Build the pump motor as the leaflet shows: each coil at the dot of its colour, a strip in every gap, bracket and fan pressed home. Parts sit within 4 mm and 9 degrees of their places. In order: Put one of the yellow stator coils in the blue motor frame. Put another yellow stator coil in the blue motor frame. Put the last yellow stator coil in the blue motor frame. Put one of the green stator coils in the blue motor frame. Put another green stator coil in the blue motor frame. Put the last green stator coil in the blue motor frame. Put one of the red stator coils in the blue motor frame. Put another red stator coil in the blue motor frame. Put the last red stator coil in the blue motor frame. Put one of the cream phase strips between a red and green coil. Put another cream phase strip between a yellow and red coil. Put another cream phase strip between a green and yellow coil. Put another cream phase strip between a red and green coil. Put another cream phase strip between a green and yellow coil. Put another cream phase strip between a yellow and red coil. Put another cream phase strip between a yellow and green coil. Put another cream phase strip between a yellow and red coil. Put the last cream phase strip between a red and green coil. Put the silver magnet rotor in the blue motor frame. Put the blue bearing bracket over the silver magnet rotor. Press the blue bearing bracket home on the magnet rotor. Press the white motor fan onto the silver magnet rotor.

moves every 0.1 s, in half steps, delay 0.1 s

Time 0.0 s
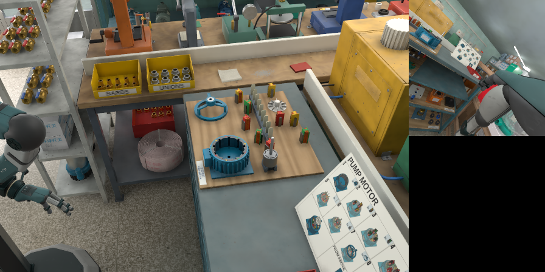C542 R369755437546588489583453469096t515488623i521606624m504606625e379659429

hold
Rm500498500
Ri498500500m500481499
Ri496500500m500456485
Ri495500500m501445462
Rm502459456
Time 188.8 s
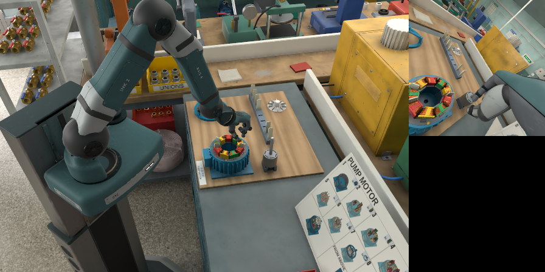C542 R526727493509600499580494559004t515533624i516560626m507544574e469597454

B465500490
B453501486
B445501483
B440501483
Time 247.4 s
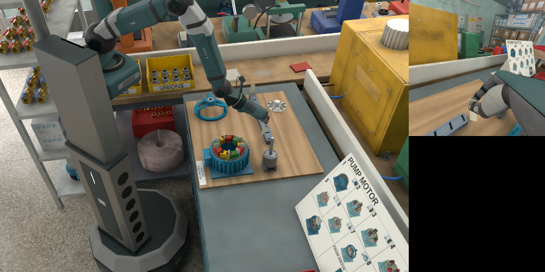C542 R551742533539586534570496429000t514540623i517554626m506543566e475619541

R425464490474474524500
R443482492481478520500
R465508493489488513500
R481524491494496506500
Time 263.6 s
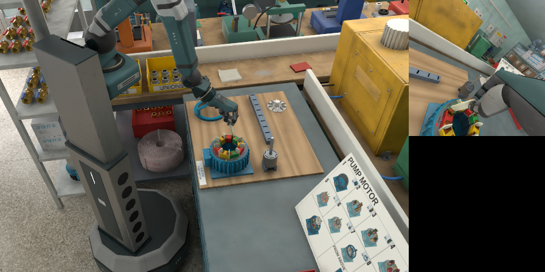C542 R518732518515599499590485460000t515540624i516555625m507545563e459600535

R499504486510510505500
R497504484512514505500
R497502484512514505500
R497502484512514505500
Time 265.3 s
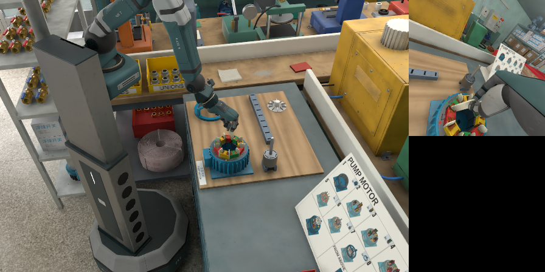C542 R518737515511599510584496446000t515540624i516555625m507545563e461603532

R512532521500494500500
R514526527500494500500
R512524527500494500500
R510528523500494500500
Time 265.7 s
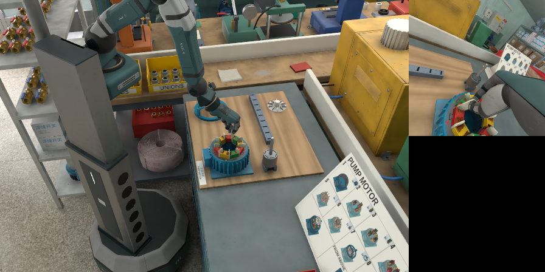C542 R520744519510599510586496450000t515540624i516555625m507545563e466608533

R505534514
R502536504
R500522502
R500508502t502507497i501492497
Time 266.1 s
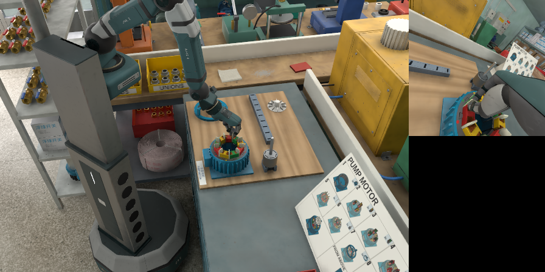C542 R521750521510599510588497452000t515540624i516555625m507545563e470614533

hold
hold
Rt501507498
Rt501503499i501497499
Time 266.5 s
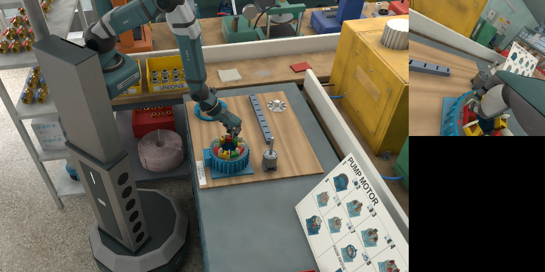C542 R521751521510599510588496452000t515540623i516554625m507545563e470615533

Rt500499500i500501500
Rt500497500i500503500
Rt500497500
hold
Rt500497501
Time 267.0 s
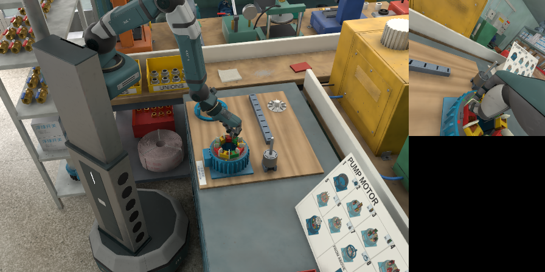C542 R521751521510599510588496452000t515539622i516557624m507545563e470615533

R498486500i499502500
R498462500t500496501
R504442498m500500502
R513434493t500495501i499504501m500500504
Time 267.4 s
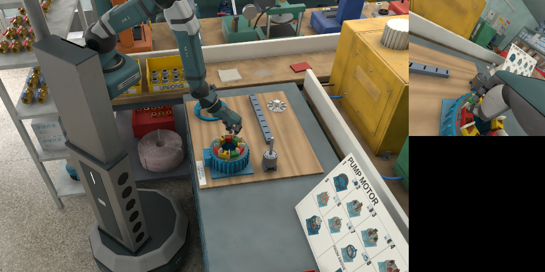C542 R521747521510599510588497452000t515537623i516558624m507545563e469612534

R536442479496496502500t500491501i499509501m500499504
R565454463494492506500t501491501m499499507
R588468449493492509500
R600478442491490507500m500501504
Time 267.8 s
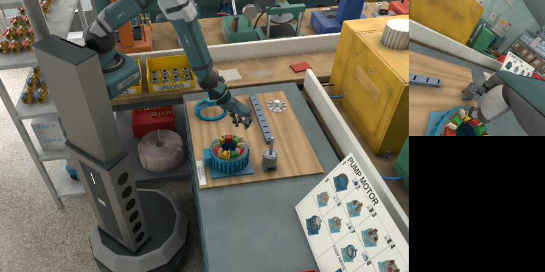C542 R531734516507599508589498455012t515528624i515567625m506544570e463604535

R598488442491490507500m500500502
R590490447492490507500t500499500m500500502
R573494456492492505500
R552496468494494502500m500500502
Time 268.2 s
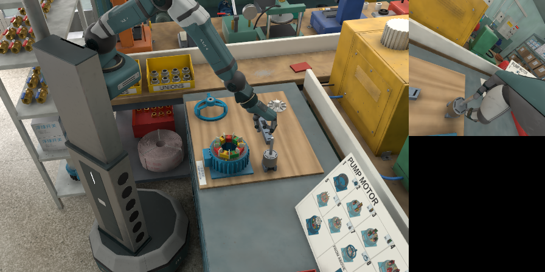C542 R551732504500600502592500462015t515526624i515568626m506544573e468612532

R529498482
R509498493
hold
hold
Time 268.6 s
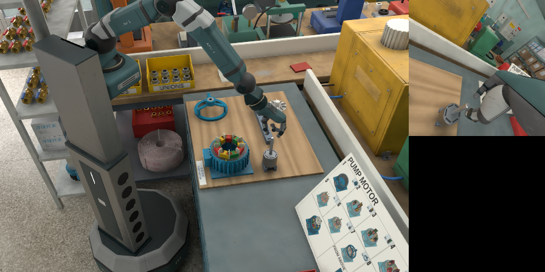C542 R556731500499600500593501464015t515526624i515568626m506544574e470616530

R502516500
R502532498498500498500
R502538498
R500538500
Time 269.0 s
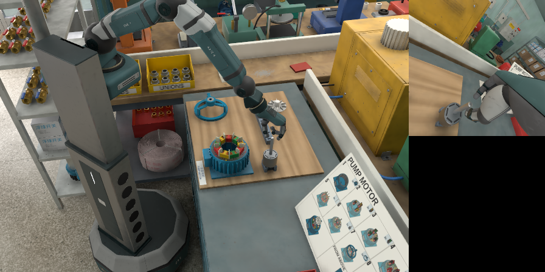C542 R557736500500600500593500464015t515526624i515568626m506544574e472619530

R500534500500500500500
R498528500
R500516500
hold
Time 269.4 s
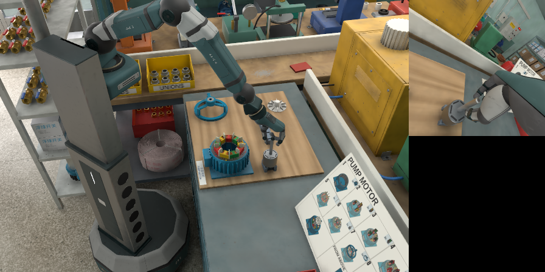C542 R556743500500600500593500464015t515526624i515568626m506544574e474624529

hold
hold
R498500502
R496500504
hold
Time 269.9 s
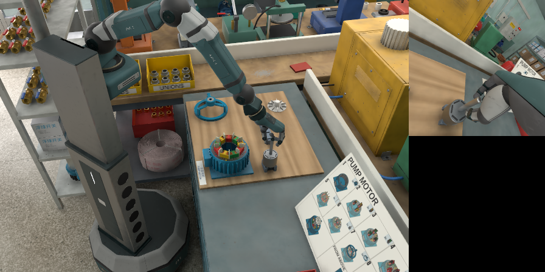C542 R556743500500600500593500464015t515526624i515568626m506544574e474624529

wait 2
Rt500505500i500494500
hold
Rt500505500i501494500
Rt500504500i501494500
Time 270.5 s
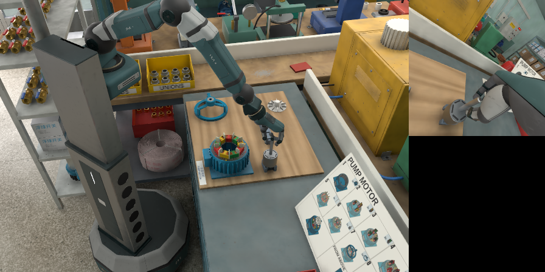C542 R556743501500600500593500464010t515529624i515564626m506544574e474624529

Rt500504500i501494500
Rt500504500i501494500
Rt500505500i500499500
Rt500505500i500500499
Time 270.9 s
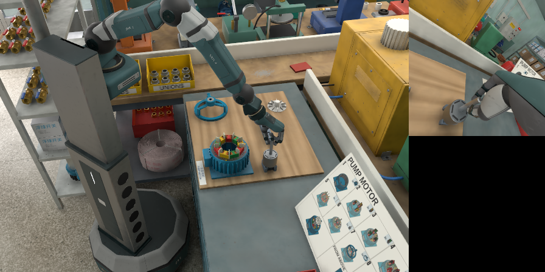C542 R556743501500600500593499464003t515534624i516559626m506544574e474624529

Rt500503499i501493498
Rt501511495i503482494m500500497
Rt502520492i504474490
Rt502523490i504473488m500500497
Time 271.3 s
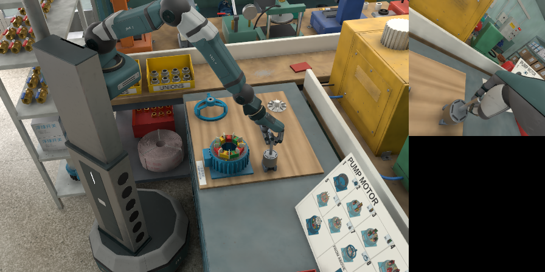C542 R556743501500600500593499464000t516536624i516558626m506544574e474624529

Ri504474488m500500497
Rm500500497
R498498502m500500497
R498494500m500500497
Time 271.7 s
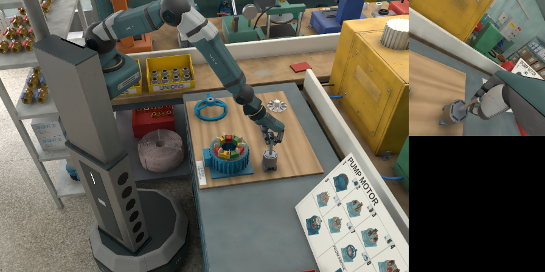C542 R556743501501600500593499464000t515536624i516556626m506544569e474624529

R498492500
R500486500t503523490m500500497
R500482500
R500480500t503524490m500500497
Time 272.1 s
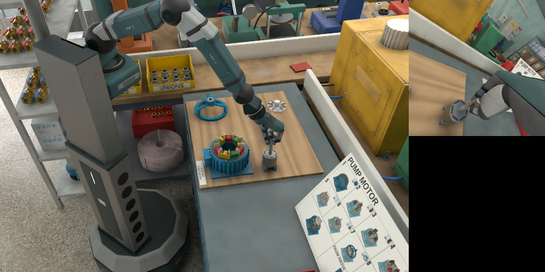C542 R556742501500600500593500464000t515536624i516556626m506544566e474623529

hold
hold
R500484500i505476489m500501498
hold
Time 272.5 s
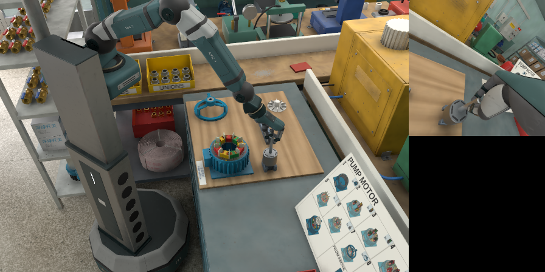C542 R556741501500600500593500464000t515536624i516556626m507544564e473622529

hold
hold
R500480500
R498464500
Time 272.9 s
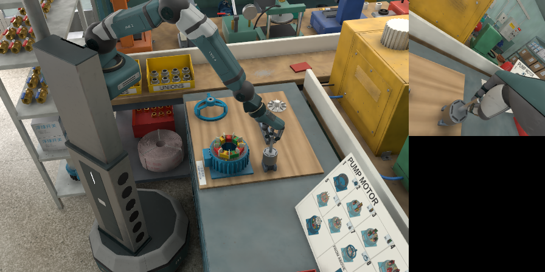C542 R556740501500600500593500464000t515536624i516556626m507545562e473622529

R498446500
R498436502
R494434502
R488438503
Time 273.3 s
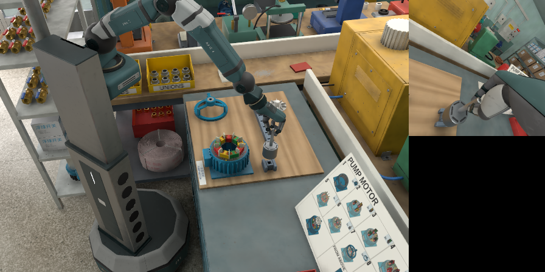C542 R556729501501600500593499464000t515536624i516556626m507545562e470616530

R468442507500502502500
R447448510502502502500
R427456516502504502500
R411462519502504502500
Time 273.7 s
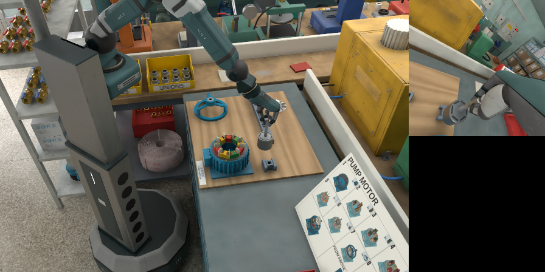C542 R548719502500600500593500463000t515536624i516556626m507545562e463606532

R405470520502506504500
R405476520502506504500
R415482519502506504500
R427490516502504504500
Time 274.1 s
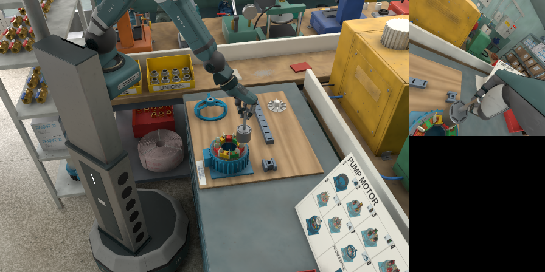C542 R528714507499600502591501459000t515536624i516556626m507545562e452594536

R445502510502504504500
R462512507
R478524504
R492530503
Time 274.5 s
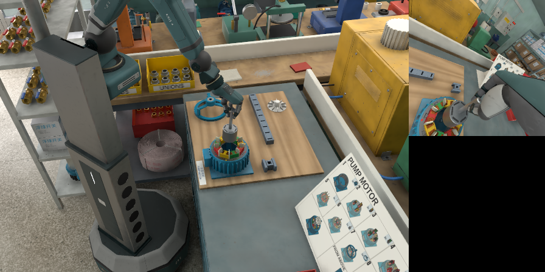C542 R518715509498600503590503457000t515536624i516556626m507545562e446589537

R498528500
R498518500
R498506500
hold
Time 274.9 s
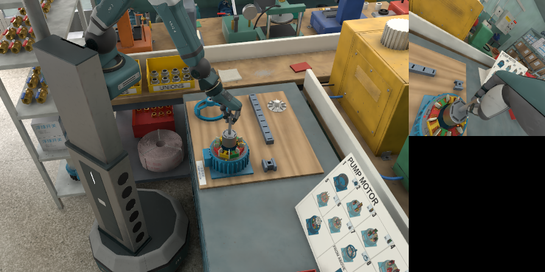C542 R517723509497600503590504457000t515536624i516556626m507545562e450593535

hold
hold
hold
R498506502500502498500
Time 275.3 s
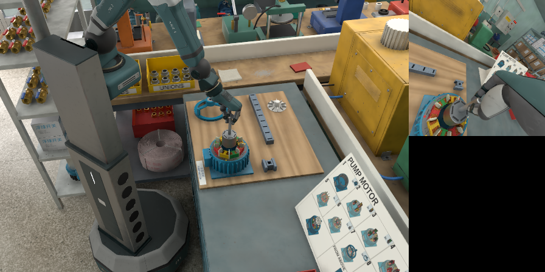C542 R517723509497600503590504457000t515536624i516556626m507545562e451593535

R498518502502504496500
R498530502
R500536502
R498536500t505524490
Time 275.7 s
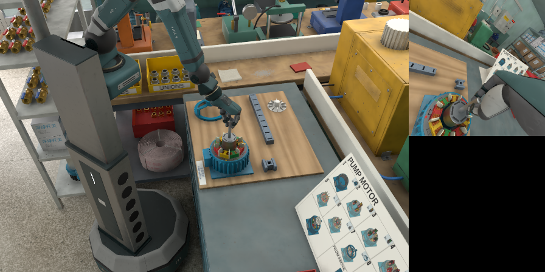C542 R517728509499600504589502455000t515536624i516556626m507545562e454596533

R498532500
R498524500
R498516500
hold
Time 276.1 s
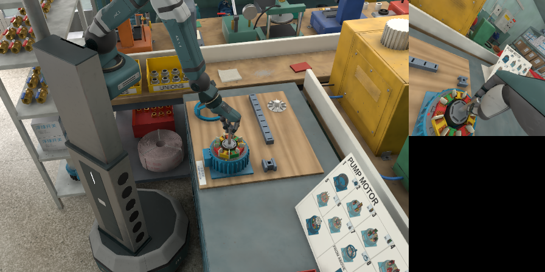C542 R517736509499600504589502455000t516536624i516556626m507545562e459601531

R500496500
hold
hold
R498496502
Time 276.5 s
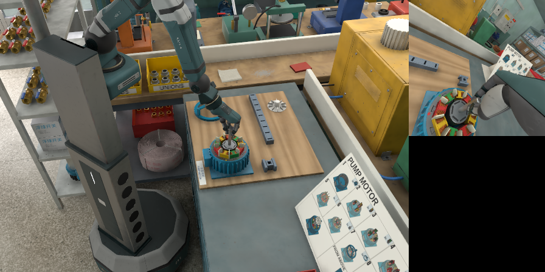C542 R517737509499600504589502455000t516536624i516556626m507545562e460602531

R498498502
R498498500
R498500500
R498502500
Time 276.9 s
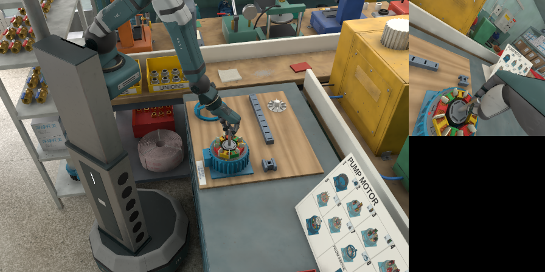C542 R517738509499600504589502455000t516536624i516556626m507545562e460603531

R500504500
R500506500
R500508500
R498508502
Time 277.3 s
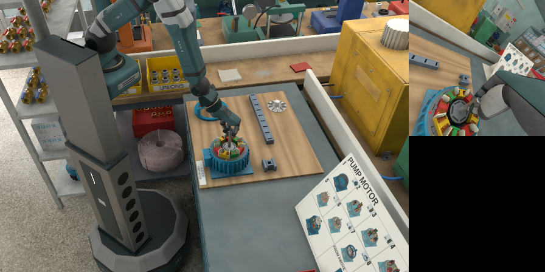C542 R517740509499600504589502455000t516536624i516556626m507545562e461605530

R498506502t503525490
R498500500
R498496500
hold
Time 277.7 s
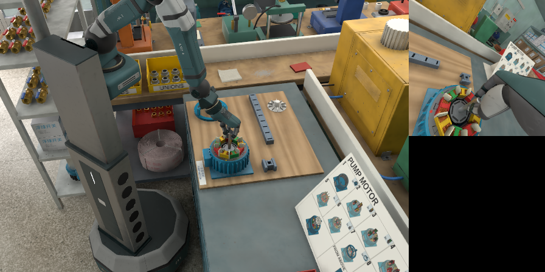C542 R517742509499600504589502455000t516536624i516556626m507545562e463607529

hold
R500500500t502519493i503482493
Rt501507498i501494498
Rt500499500i500501500
Rt500497500i500503500
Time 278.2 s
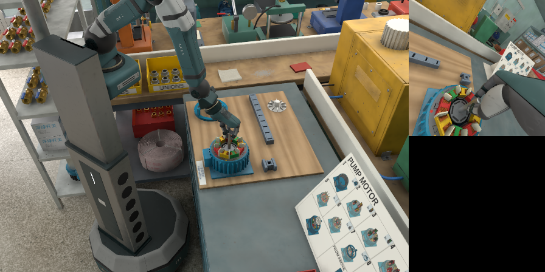C542 R517743509499600504589502455001t515535625i516556626m507545562e463607529

Rt500496500i499505500
Rt500493499i499510499m500499505
Rt500493499i499508500m500499504
Rt500497500m500499508
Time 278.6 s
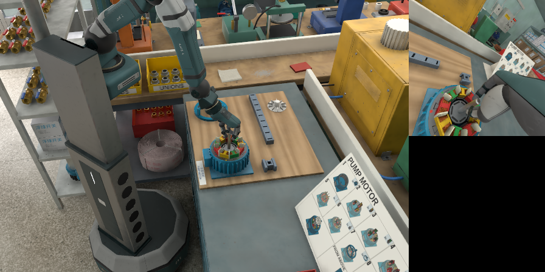C542 R517742509499600504589502455011t515528624i515563625m507544565e463607529

R500496502m500500505
R500476502t500502500m500500504
R498456504500498500500m500500502
R494456523498492500500m500500502
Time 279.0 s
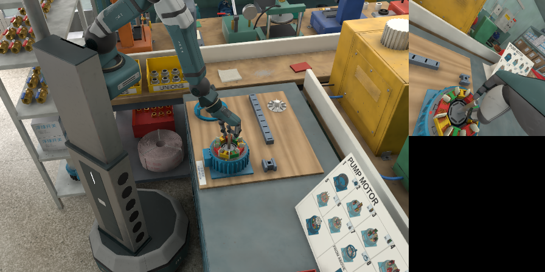C542 R517739510499600504590502455014t515527624i515567626m507544571e462605530

R490468549496484500500t500495500i500505500m500500502
R486492581492474501500t500483500i500517499m499500502
R482512608490464501500t500480500i500520499m499500502
R480526622490458503500i500515500
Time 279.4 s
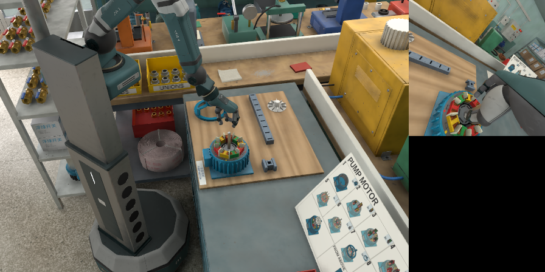C542 R514735522499600499595501469028t515518624i515577625m506544573e458599536

R478534626490456501500m500500501
R478536630490454499500
R476536632490452499500
R476536632490452499500
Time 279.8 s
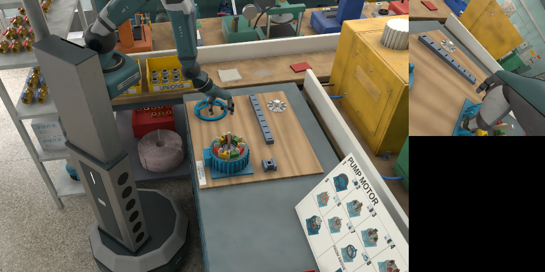C542 R510741547501600490600500502044t515507624i515588626m506543574e464602548

R474536632490450499500
R474536632490450497500
R474536632492450497500
R476536626492452495500
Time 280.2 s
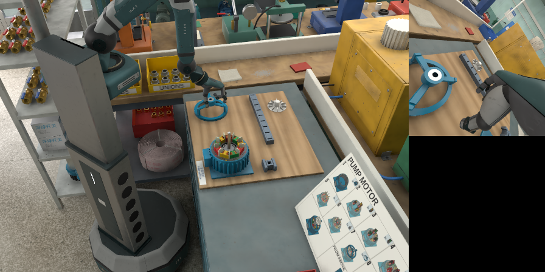C542 R505749573507598483592500538044t515506624i515588626m506543574e469608565

R477532614494458494500
R479524592496466496500
R485516565496476498500
R491510537
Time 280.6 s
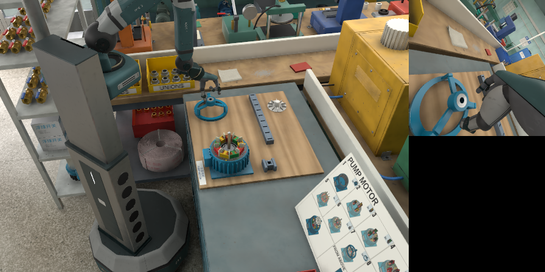C542 R501755594515597481578500562044t515506624i515588626m506543574e470614581

hold
hold
hold
R500500502500500498500
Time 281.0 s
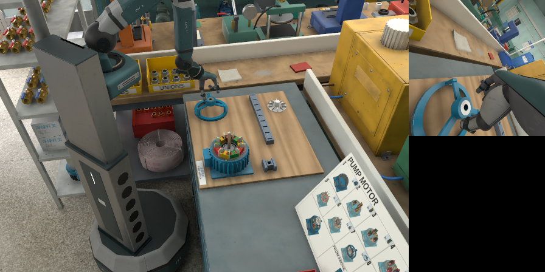C542 R500756597515597481576501565044t515506624i515588626m506543574e469615584

hold
R498500500496492494500
R494500498487478487500
R492506497482472481500
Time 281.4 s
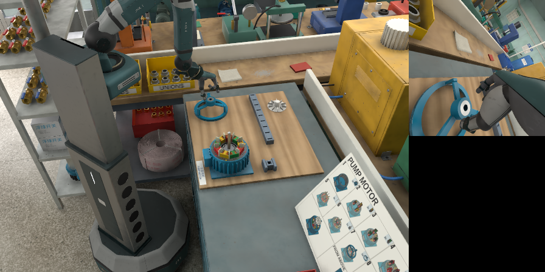C542 R500755597520596479573500568044t515506624i515588626m506543574e469616585

R492516497482472481500
R494526498487480485500
R498536498493490492500
R500532498t500507500i500496500
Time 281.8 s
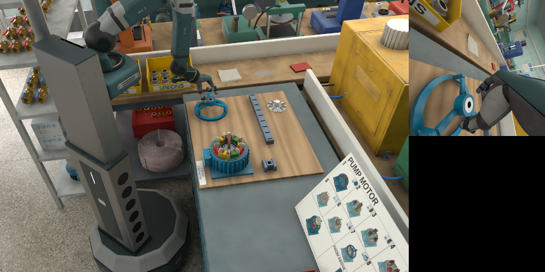C542 R499759596535590474560500580044t515506624i515588626m506543574e472621587

R500516500
hold
R498500500t500504500i500496500
Rt500503500i500496500
